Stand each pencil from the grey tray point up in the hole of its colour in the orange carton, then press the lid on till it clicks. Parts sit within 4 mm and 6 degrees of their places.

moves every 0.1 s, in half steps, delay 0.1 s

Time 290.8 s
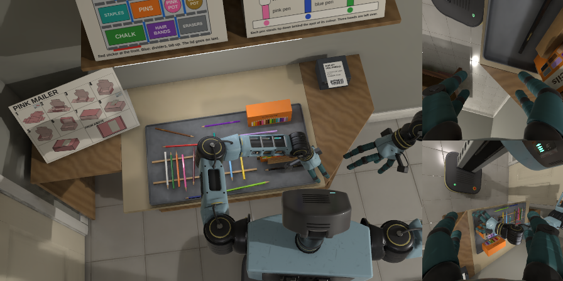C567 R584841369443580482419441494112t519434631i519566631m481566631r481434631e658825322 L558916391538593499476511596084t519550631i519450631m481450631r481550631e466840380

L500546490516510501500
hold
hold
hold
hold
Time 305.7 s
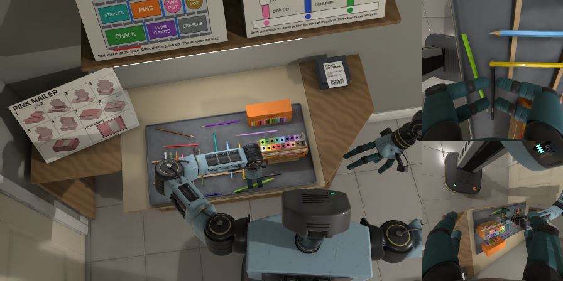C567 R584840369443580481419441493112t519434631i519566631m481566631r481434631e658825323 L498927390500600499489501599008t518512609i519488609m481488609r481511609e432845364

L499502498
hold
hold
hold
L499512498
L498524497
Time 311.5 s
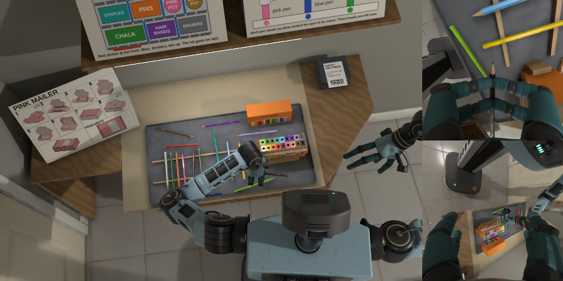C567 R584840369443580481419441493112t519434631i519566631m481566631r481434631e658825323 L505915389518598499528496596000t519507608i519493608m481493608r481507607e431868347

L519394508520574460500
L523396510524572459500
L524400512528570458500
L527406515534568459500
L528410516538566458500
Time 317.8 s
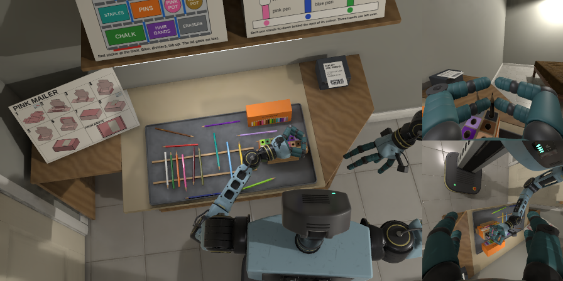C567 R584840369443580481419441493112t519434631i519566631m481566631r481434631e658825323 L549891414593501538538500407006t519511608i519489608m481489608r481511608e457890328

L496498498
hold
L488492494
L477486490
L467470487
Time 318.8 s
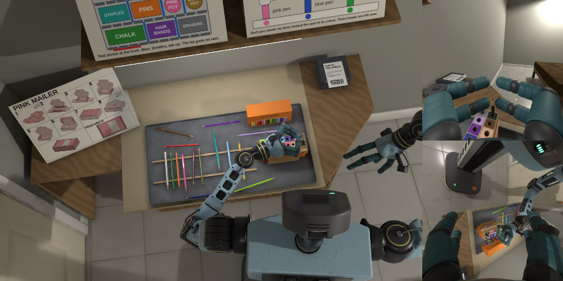C567 R584840369443580481419441493112t519434631i519566631m481566631r481434631e658825323 L541877411592502538538500408008t519512609i519488609m481488609r481511609e446886329

Le490494507
hold
hold
hold
L499494498482500493500t500506500i500494500m500494500r500506500
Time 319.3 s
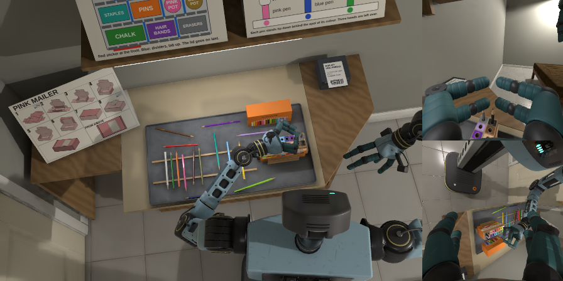C567 R584840369443580481419441493112t519434631i519566631m481566631r481434631e658825323 L540872411593501538538500407008t519512609i519488609m481488609r481511609e444885330

L500492500462500486500t500515503i500485503m500484503r500516503
L498490501439498479500t500526513i500472516m500472516r500528516
L500494503419496474500t500531520i500468521m500468521r500532521
L498496504407496468500t500539517i500459517m500459517r500541517e499496511
L499500506398496465500t500527509i500473509m500472509r500528509
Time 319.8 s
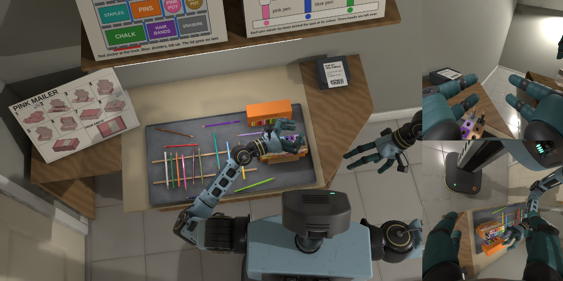C567 R584840369443580481419441493112t519434631i519566631m481566631r481434631e658825323 L541871411592504538537463414068t519543626i519459627m481459626r481541626e443884332

L498504507394494463500t500514502i500481502m500481502r500519502
L499506508392494464500t500505500
L497508510392492464500
L499510511393492466500
L497512512392490467500
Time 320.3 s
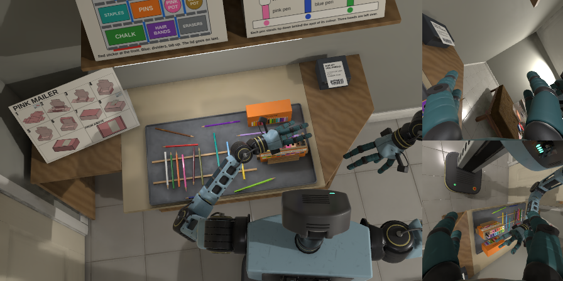C567 R584840369443580481419441493112t519434631i519566631m481566631r481434631e658825323 L540872413592508537522408467112t519566631i519434631m481434631r481566631e443883334

L497512512392490467500e511500511
L497514512392488467500
L497516512391488470500
L498516514392488472500
L497516515391486473500
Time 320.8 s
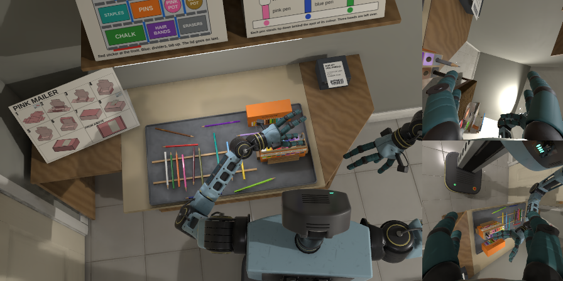C567 R584840369443580481419441493112t519434631i519566631m481566631r481434631e658825323 L540875417592515535499409542112t519566631i519434631m481434631r481566631e445883337

L498518517391484473500
L496522518391484476500
L498524517392482477500
L497526520391482480500
L499526521391480483500e519494528
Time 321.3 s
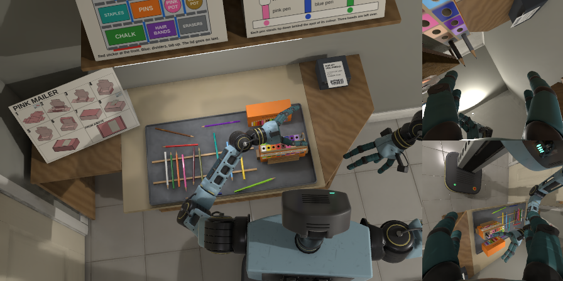C567 R584840369443580481419441493112t519434631i519566631m481566631r481434631e658825323 L540880421592523530479466592112t519566631i519434631m481434631r481566631e447882342

L497528522391478486500e520492533
L495530524390476489500e521490534
L497530525393474492500
L495532526394474496500
L496536528394472500500
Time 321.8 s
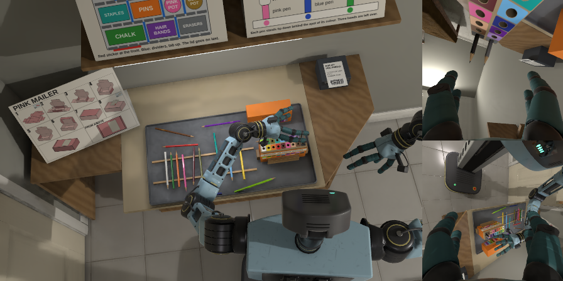C567 R584840369443580481419441493112t519434631i519566631m481566631r481434631e658825323 L540887426591535522464541584112t519566631i519434631m481434631r481566631e451880349

L495540529394472506500
L498544530396470512500
L496548531401470518500
L497554532405472525500
L496560531416478532500
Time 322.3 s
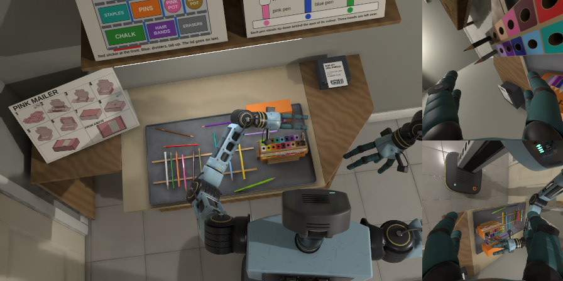C567 R584840369443580481419441493112t519434631i519566631m481566631r481434631e658825323 L539896432585552508449581527112t519566631i519434631m481434631r481566631e458873361

L498566527427484536500
L499566521446490531500
L500558513465494524500
L499540506
L498520501493498508500
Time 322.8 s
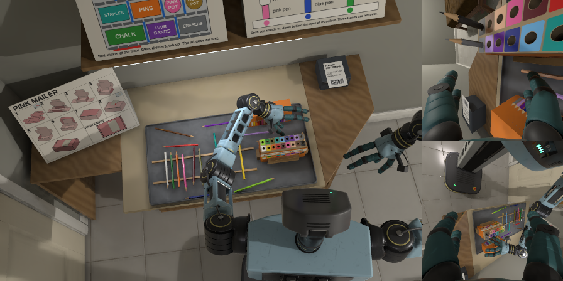C567 R584841369443580481419441493112t519434631i519566631m481566631r481434631e658825323 L539910436574566489433573487112t519566631i519434631m481434631r481566631e472863371

hold
hold
hold
hold
L496510498
L493522498
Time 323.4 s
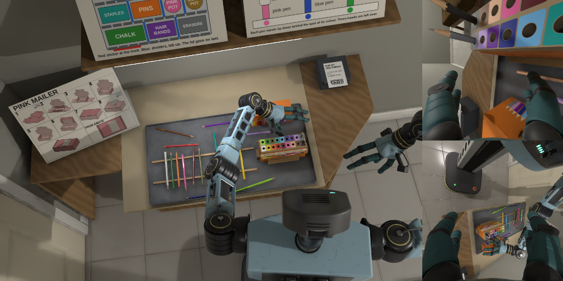C567 R584840369443580481419441493112t519434631i519566631m481566631r481434631e658825323 L539912437572568488431571485112t519566631i519434631m481434631r481566631e473862372

L495526496
L496522498
L498516497
L496510498
L482506496
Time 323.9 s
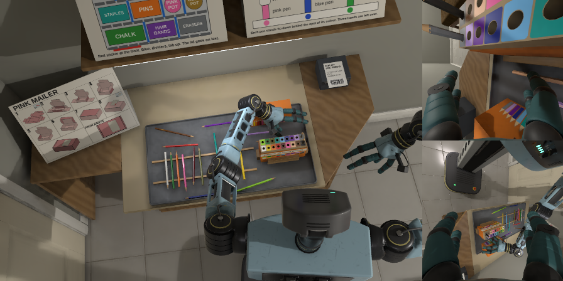C567 R584840369443580481419441493112t519434631i519566631m481566631r481434631e658825323 L538916437572568488431571485112t519566631i519434631m481434631r481566631e475862372

L468500494
L455498494
L454496495t500501499
L466492496
L483484498
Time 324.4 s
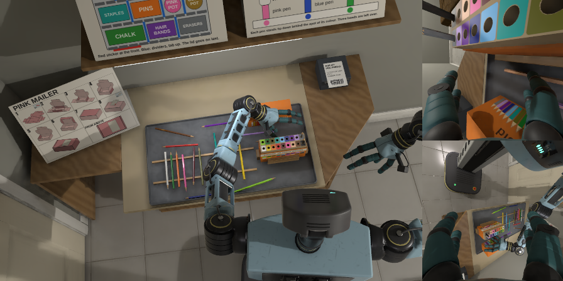C567 R584840369443580481419441493112t519434631i519566631m481566631r481434631e658825323 L532917436572568488431571485112t519566631i519434631m481434631r481566631e469863371

L495474496
L496468498
L498474497
L498484497
hold
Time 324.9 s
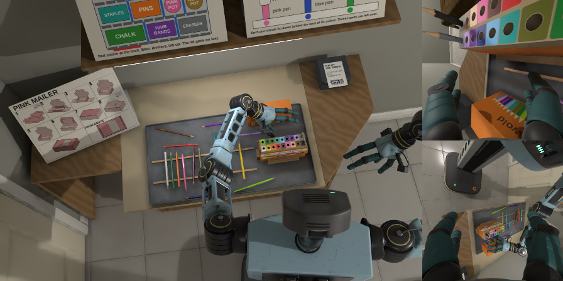C567 R584840369443580481419441493112t519434631i519566631m481566631r481434631e658825323 L530912436572568488431571485112t519566631i519434631m481434631r481566631e467863371

hold
hold
L477482487507506502500t500494501i500506500m500506500r500494500
L455466471513514507500t500487501i500512500m500512500r500488500e450516481
L433444453524526512500t500488500m500511500
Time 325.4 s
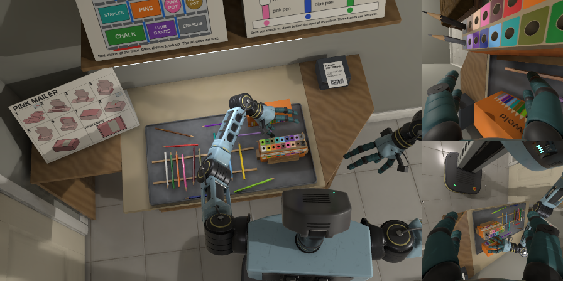C567 R584841369443580481419441493112t519434631i519566631m481566631r481434631e658825323 L528910435571570488429570489105t519560632i519439632m481439632r481561632e463864369

L421430440533538517500t500490499i500510499m500511499r500490499
L411426440541550524500t500490499i500510499m500511499r500490499
L403430449545560529500t500489495i500511499m500511498r500490498
L392444472547568532500t500488489i500512493m500512490r500489492
L385462495546572533500t500483483i500513487m500515485r500486486
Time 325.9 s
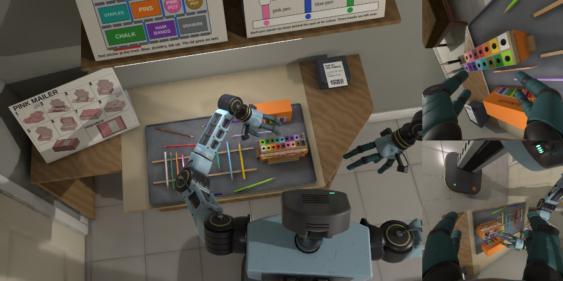C567 R584840369443580481419441493112t519434631i519566631m481566631r481434631e658825323 L510896425554583490423554533070t519542626i519456630m481457629r481544629e445862364

L383494519543576533500t500486485i500516482m500515483r500484483
L388522535538576534500t500489489i500513485m500512487r500487486
L399556550534576534500t500491494i500510489m500509491r500490490
L413580554530574535500t500491497i500509494m500509495r500491494
L436604552527574535500t500490499i500509497m500509497r500492497
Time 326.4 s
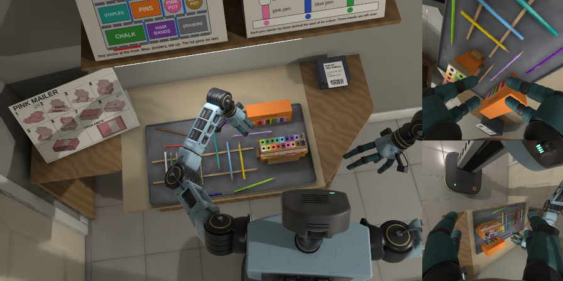C567 R584840369443580481419441493112t519434631i519566631m481566631r481434631e658825323 L488902432528596492444523580032t519522610i519474611m481475610r481525611e441856366

L460620543524572535500i500510499m500510499r500491499
L489624529521566534500t500495499i500511499m500506499r500492499
L511616511519560531500t500495500i500506500m500505500
L527582492514548525500i500505500m500505500r500495500
L531546478510536520500t500499500i500502499m500503499r500498499
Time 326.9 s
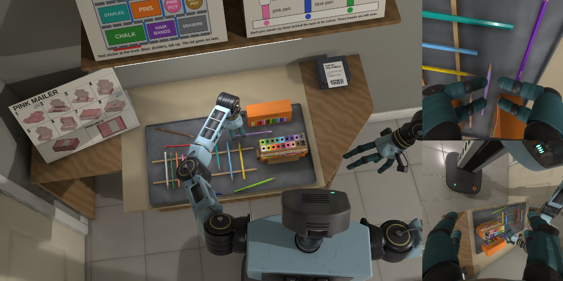C567 R584840369443580481419441493112t519434631i519566631m481566631r481434631e658825323 L485925438505600497483504598010t519513609i519486609m481485609r481515609e451858370

L524518479507522512500t500497498i500506497m500506497r500494497
L512506486t500500499i500501500m500502500r500498500
Lt500500501
Lt500501501
hold
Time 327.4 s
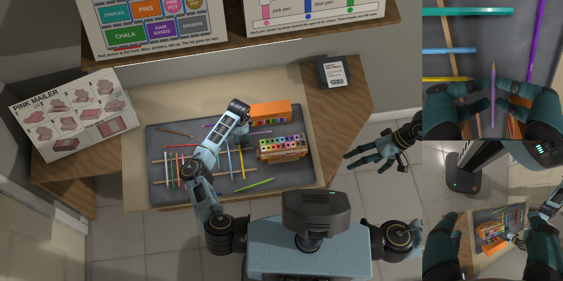C567 R584840369443580481419441493112t519434631i519566631m481566631r481434631e658825323 L488928436499600500492500600008t519512609i519488609m481488609r481512609e451859369

hold
L500510500
L501524502500498500500
L501530502
L502530499
L500524497
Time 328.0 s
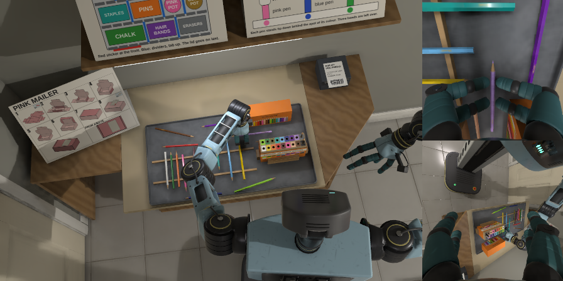C567 R584840369443580481419441493112t519434631i519566631m481566631r481434631e658825323 L488931436499600499491501600008t519512609i519488609m481488609r481512609e454860369

L499518496
L500510497
hold
hold
L499500498
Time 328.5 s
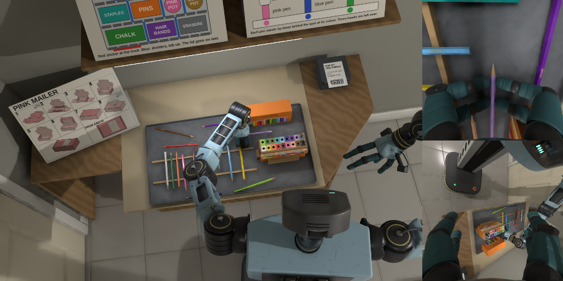C567 R584840369443580481419441493112t519434631i519566631m481566631r481434631e658825323 L488934436499600500491500600008t519512609i519488609m481488609r481512609e455861369

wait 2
Lt500495500i500505500m500505500r500495500
hold
Lt500495500i500505500m500505500r500495500
Lt500500499i500501500m500501500r500499500
L499498498t500498498i500504497m500504497r500497497
hold
L499494498
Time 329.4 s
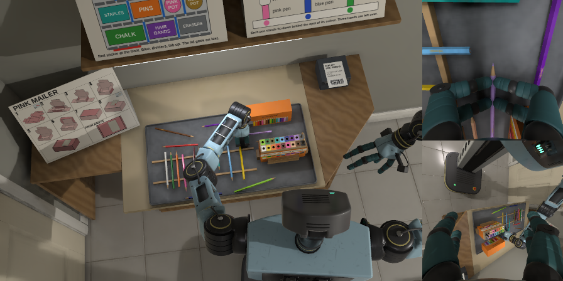C567 R584840369443580481419441493112t519434631i519566631m481566631r481434631e658825323 L488934436499600500491500600000t519508608i519492609m481493608r481508608e455861369

L499490498m500502498
L499480498
L499466498t500498499i500503498m500503498r500497498
L498464497t500498498i500504497r500496498
L498474497t500497498m500504497r500496497
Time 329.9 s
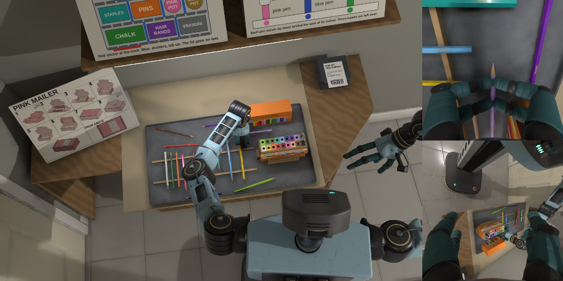C567 R584840369443580481419441493112t519434631i519566631m481566631r481434631e658825323 L488930436499600500491500600000t519508608i519493608m481493608r481508608e453860369

Li500505496r500495497
Lm500505496r500495496
Lt500496497i500506495m500506496r500494496
Li500507495m500506495
Lt500495497m500507495r500493495
Lt500495496i500508494r500492494e511514494
Lm500508494e517526489
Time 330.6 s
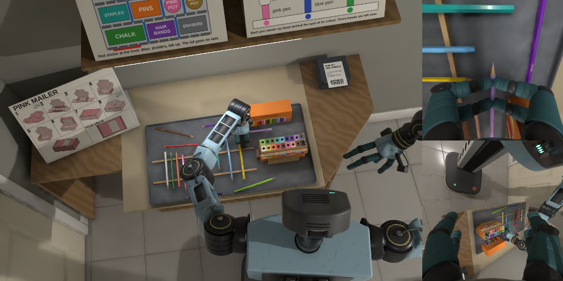C567 R584840369443580481419441493112t519434631i519566631m481566631r481434631e658825323 L488928436499600500491500600000t519507608i519493608m481493608r481507608e452860369

Le520532487
hold
hold
hold
hold
